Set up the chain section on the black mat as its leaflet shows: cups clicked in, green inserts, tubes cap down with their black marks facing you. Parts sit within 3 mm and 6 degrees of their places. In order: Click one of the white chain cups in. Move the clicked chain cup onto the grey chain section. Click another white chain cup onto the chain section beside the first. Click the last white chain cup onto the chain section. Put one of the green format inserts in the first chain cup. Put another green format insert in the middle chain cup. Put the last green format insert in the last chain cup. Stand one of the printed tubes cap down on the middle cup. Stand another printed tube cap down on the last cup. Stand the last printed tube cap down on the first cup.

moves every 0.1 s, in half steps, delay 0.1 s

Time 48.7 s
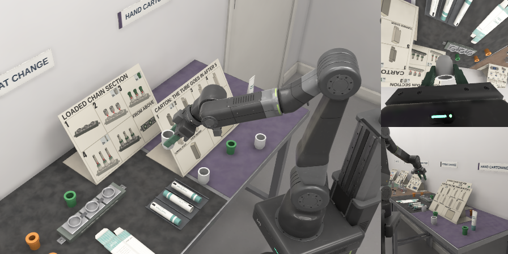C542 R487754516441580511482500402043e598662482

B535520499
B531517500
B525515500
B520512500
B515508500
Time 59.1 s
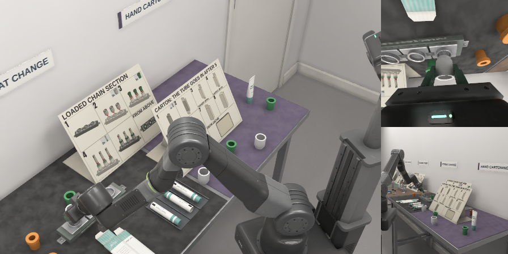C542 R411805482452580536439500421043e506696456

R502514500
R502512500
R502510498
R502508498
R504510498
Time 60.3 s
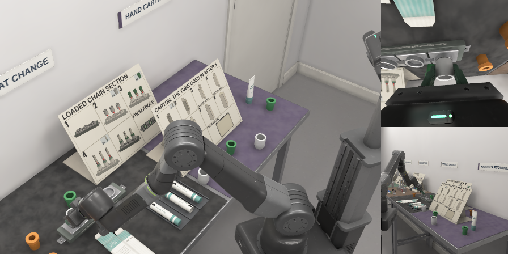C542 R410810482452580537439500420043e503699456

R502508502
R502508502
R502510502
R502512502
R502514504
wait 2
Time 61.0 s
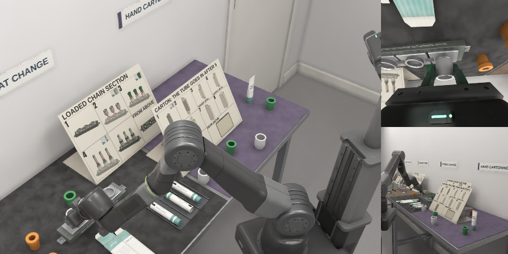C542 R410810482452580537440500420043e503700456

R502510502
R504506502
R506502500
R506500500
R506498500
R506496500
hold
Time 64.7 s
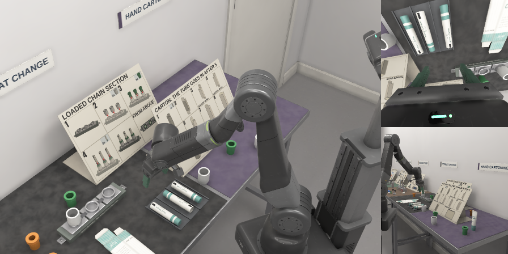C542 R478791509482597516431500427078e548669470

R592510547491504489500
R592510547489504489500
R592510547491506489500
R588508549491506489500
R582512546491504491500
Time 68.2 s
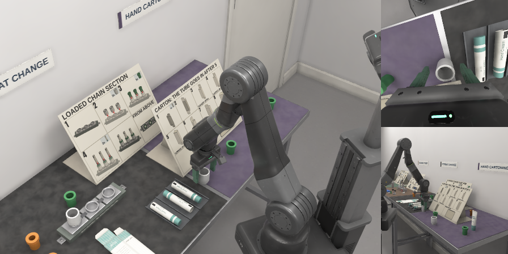C542 R522818536500600500427500432078e543677497

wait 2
R500498500500500500460
R500498500500500500460
R502498498500500500460
hold
R500500498500500500460
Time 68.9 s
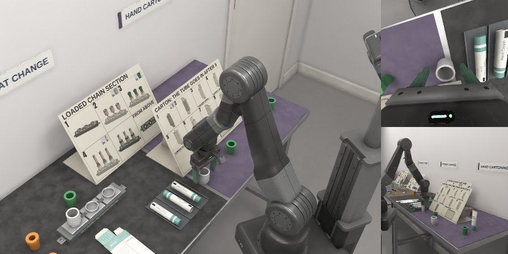C542 R522818536500600500427500432078e542677497

R500500498500500500460
R500500498500500500490
R500500498500500500490
R500500498500500500490
hold
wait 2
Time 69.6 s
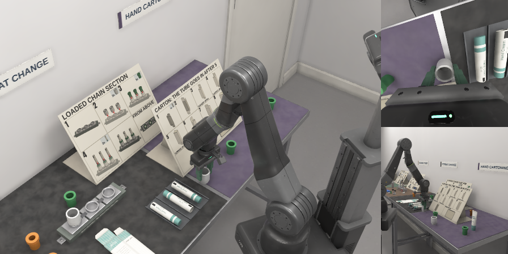C542 R522818536500600500427500432042e542677497

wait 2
R500480496
R497456490
R495434484
R488424481
R470432474500502500500
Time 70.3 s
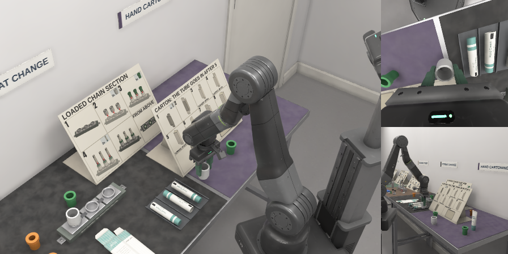C542 R521807534500600500427500432042e548673491

R451448466
R432468457500502500500
R422480450
R416484446500502500500
R416486448
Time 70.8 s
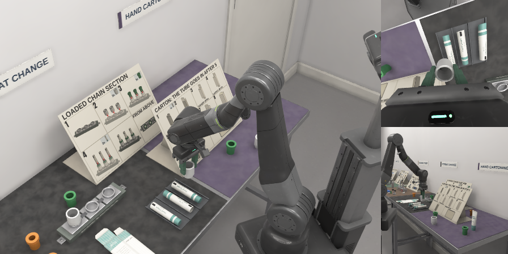C542 R505797523501600500426501433042e550670481

R414490453498502502500
R414494457498504502500
R411498461
R409500465
R407500469500502500500
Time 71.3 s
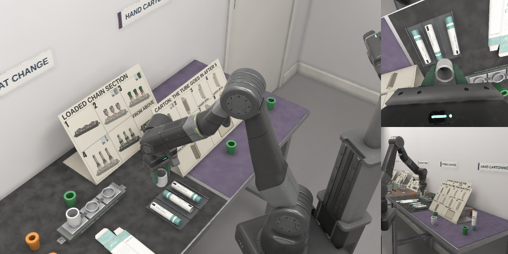C542 R483795513500600500424500435042e540673476

R405500471
R406500473500502502500
R406502475500502502500
R406502475500502502500
R406504475500502502500
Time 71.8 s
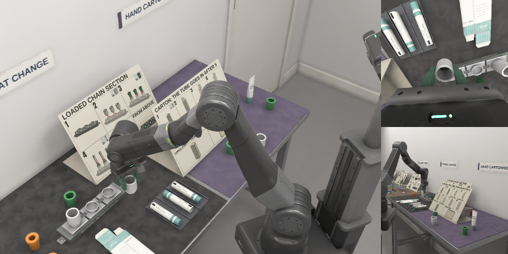C542 R455796505501600500423501437042e524681474

R408504473500502502500
R410504473500504500500
R418506476
R430514481
R451524486
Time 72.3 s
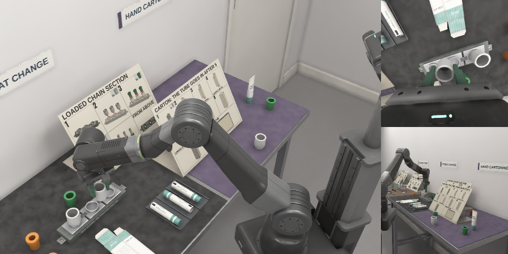C542 R430798498501600500421501438042e508694472

R471532490500502502500
R488526495
R498516498
R502508498
hold
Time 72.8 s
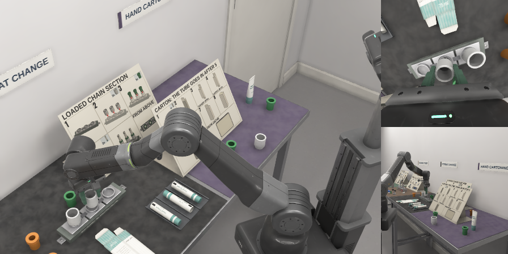C542 R424805497500600500421500439042e502701471

hold
R502496500
hold
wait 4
R502500500
R500504502
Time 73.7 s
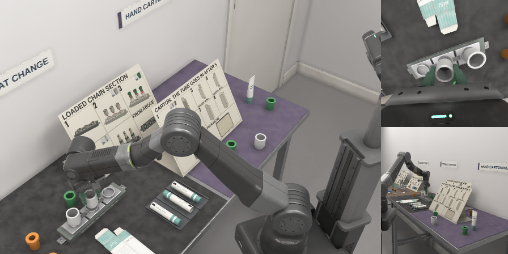C542 R424805497500600500421500439042e501702471

R500508502
R500510502
R500510500
R502512500
R502512500
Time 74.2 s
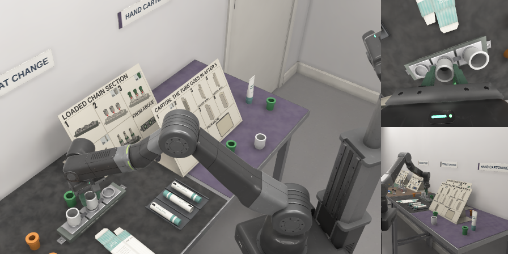C542 R423808497500600500421500439042e500703471

R502512500
R502508500
hold
R502502500
hold
hold
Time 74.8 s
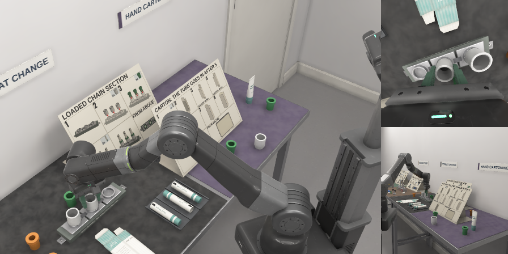C542 R423810497500600500421500439042e499704472

R502502500
R502504498
R502506498
R502510498
R502512498
R502516498
hold
R502518498
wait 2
R502514498
R502510498
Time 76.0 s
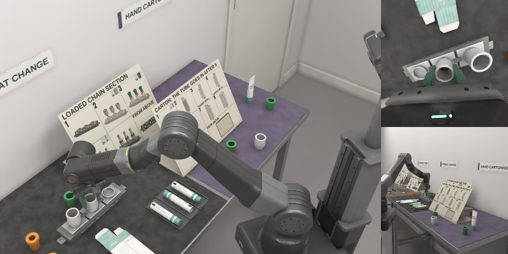C542 R423810497500600500421500439042e499705472

R502506498
R502502500
R504500500
R504498500
hold
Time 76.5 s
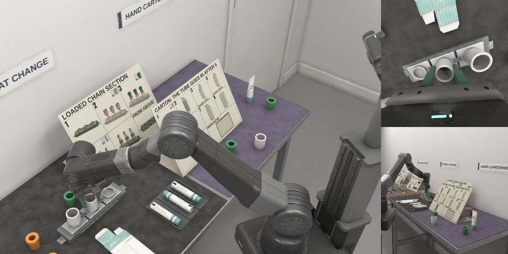C542 R423810497500600500421500439042e499704471

hold
hold
R502498500500500500518
R502500500
hold
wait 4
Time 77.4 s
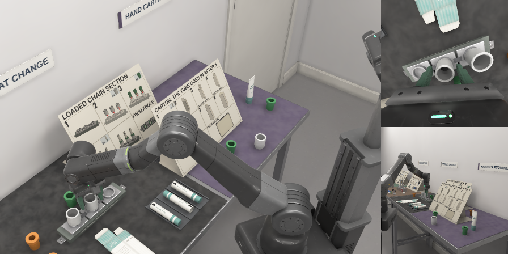C542 R423810497500600500421500439060e499705472

hold
hold
R504496498
hold
hold
R504500500
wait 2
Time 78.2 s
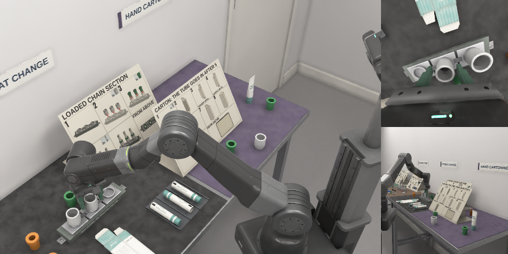C542 R423810497500600500421500439060e499704472

R502480498
R504462498
R506446500
R510438501
R527442506
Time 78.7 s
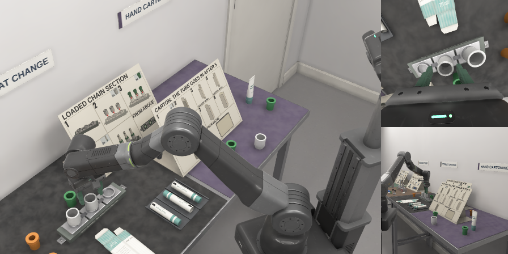C542 R424804497500600500421500439060e502701471

R549454510500502500503
R574472516
R592486519500504500505
R600492520
R600490520500504500500
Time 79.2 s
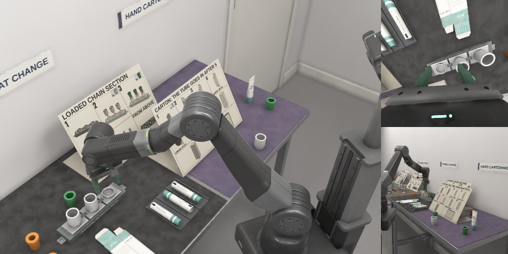C542 R438794501500600500420500440065e514689472

R600492520500504500500
R600494522500504500504
R598494524500504498500
R598494524500504498500
R600494520500504500500
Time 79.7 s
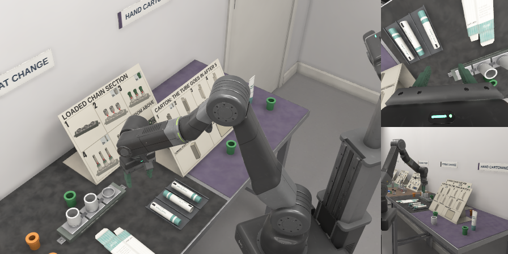C542 R467792508500600500417500444069e531677474

R602496518500504500504
R602496520502504498500
R600494524502504498500
R597494531500504500500
R593494537500504500500
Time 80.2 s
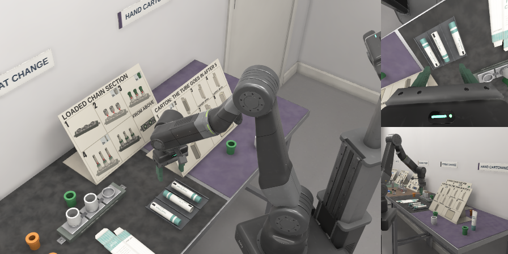C542 R491791513500600500416500446073e548670475

R586498545500504498500
R578502554500504498500
R577506560502504498500
R577504564502504500500
R579502564502506500500
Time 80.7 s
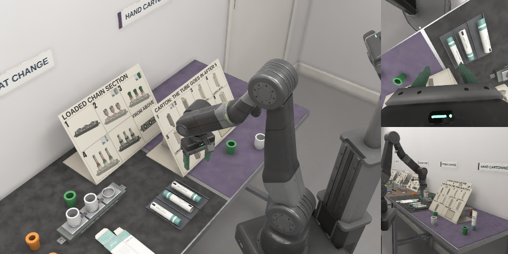C542 R516792528500600500413500450073e558667478

R579502564
R579504564500504498500
R579504564500504498500
R577506566502506498500
R575508566
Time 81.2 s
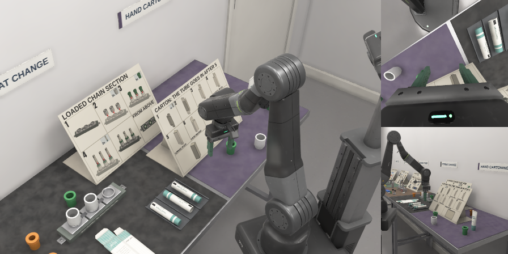C542 R536793544500600499412499453073e563667486

R575508566502504500500
R577506566502504500500
R579506564502504498500
R579506564502506498500
R579504562
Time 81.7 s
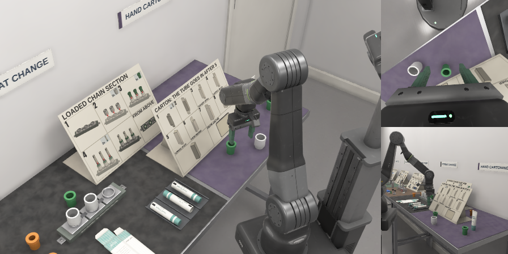C542 R559795563500600500409500458073e568670497

R577504560500504500500
R569510557500504500500
R560516551502504498500
R545526541
R530532530
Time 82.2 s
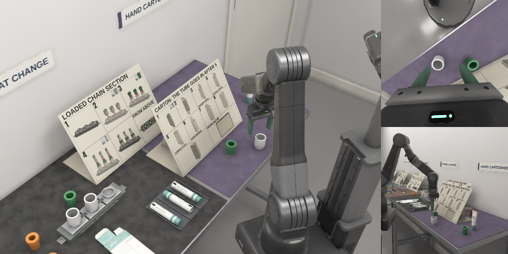C542 R578798579500600500408500461073e574675510

R518528519
R509518509
hold
hold
hold
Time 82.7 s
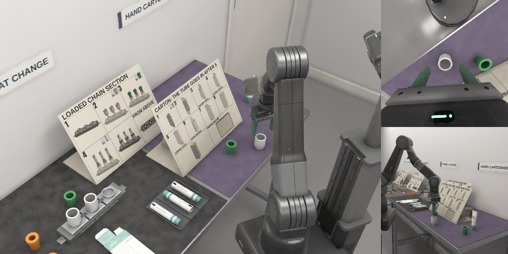C542 R581804583500600500408500461073e575679518

hold
hold
R496500498
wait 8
R498508496
R498520496
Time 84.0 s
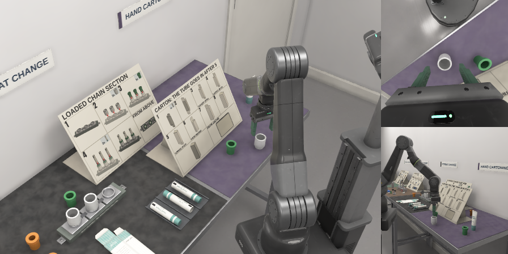C542 R581804583500600500408500461073e575679518

R498532498
R498540498
R500544498
R502542498
R502530498
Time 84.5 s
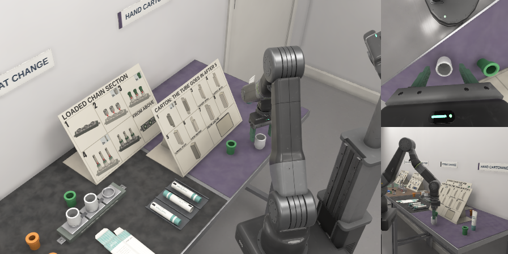C542 R581813583500600500408500461073e574683524

R500518498
R500508496
hold
hold
R498498498
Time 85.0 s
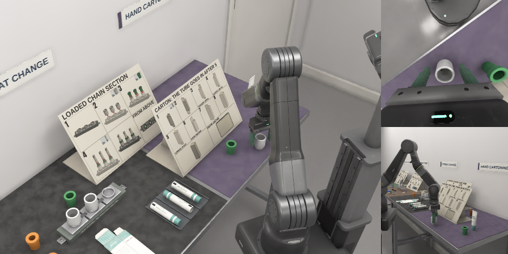C542 R581818582500600500408500461073e573685527

R498498498500500500460
R498498498500500500460
R500498498500500500460
hold
R500500498500500500460
R498500498500500500490
R498500498500500500490
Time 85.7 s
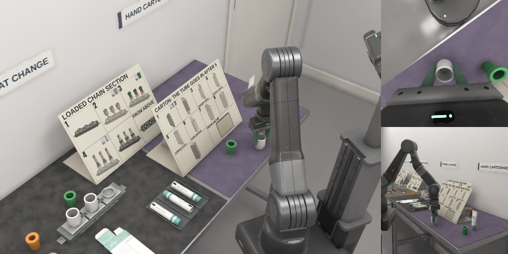C542 R581818583500600500408500461042e573685527

R498500498500500500490
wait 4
R498478496
R496452494
R493424492
R489408487
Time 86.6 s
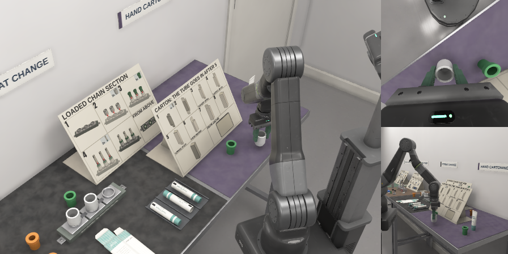C542 R580811582500600500408500461042e574683523

R476414478
R461434467500498500500
R444460454500496500500
R429478441500496500500
R421490434500496500500
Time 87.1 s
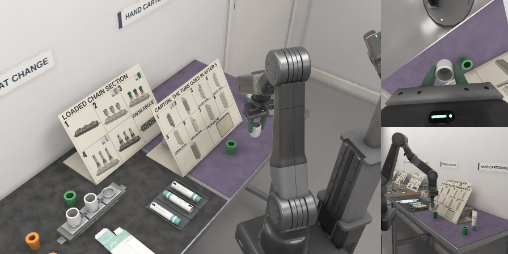C542 R572794575500600500408500460042e573673507

R420496430498494500500
R420496430
R420494432500496502500
R418494432500494502500
R417494434500494502500
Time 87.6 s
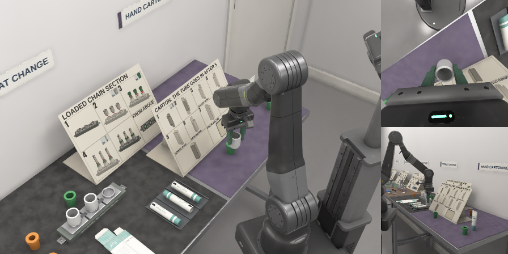C542 R549792556500600500410501456042e567669493

R415496434500494500500
R416498432
R416500432498496502500
R417498436498494502500
R417498436500494502500
